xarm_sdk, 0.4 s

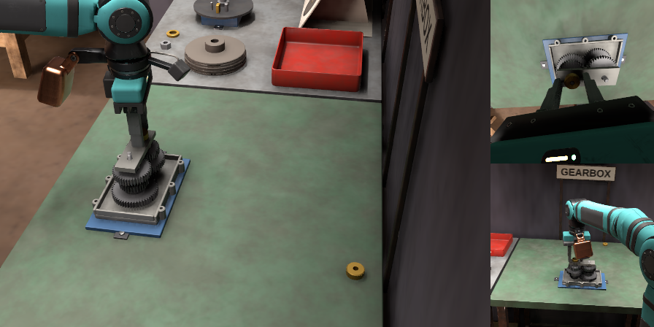R 604 -127 953, -1 0 -100, -47 -88 0, 40. Camera 379 -986 1563, 35 70 -62, 89 -46 -1
arm.set_servo_cartesian([603.7, -127.4, 953.4, 179.9, 0.3, -27.9])
arm.set_gripper_position(313)

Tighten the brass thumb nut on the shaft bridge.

arm.set_servo_cartesian([603.6, -127.1, 953.6, 179.9, 0.1, -27.8])
arm.set_gripper_position(214)
